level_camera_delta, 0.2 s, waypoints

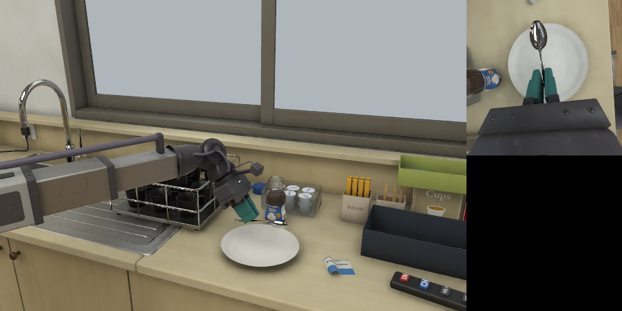R 34 469 900, 54 81 -23, -39 0 -92, 7. Camera 565, -1 33 95, 100 2 0

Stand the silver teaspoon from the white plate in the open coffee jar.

R500472500500500501493
